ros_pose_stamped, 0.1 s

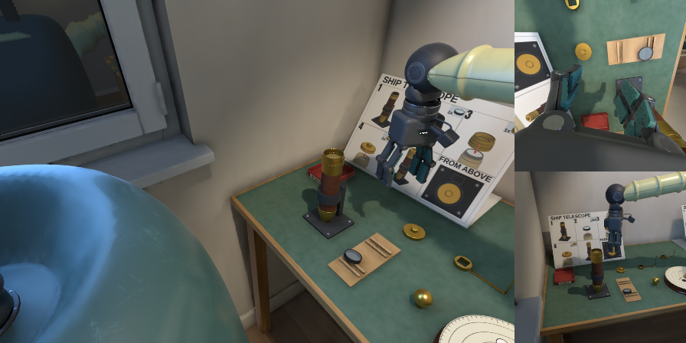R 699 -53 957, -1 1 -100, -77 64 1, 68. Base. Camera 97 -186 1362, 59 56 -58, 66 -75 -5
pose: {position: {x: 0.6987, y: -0.0530, z: 0.9572}, orientation: {x: 0.423, y: -0.906, z: -0.004, w: 0.001}}
gripper: {position: 0.0676}
base: {forward: 0.0000, left: 0.0000, turn_left: 0.000}

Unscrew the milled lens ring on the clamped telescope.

pose: {position: {x: 0.6889, y: -0.0331, z: 0.9920}, orientation: {x: 0.226, y: -0.974, z: -0.003, w: 0.005}}
base: {forward: 0.0001, left: 0.0000, turn_left: 0.000}
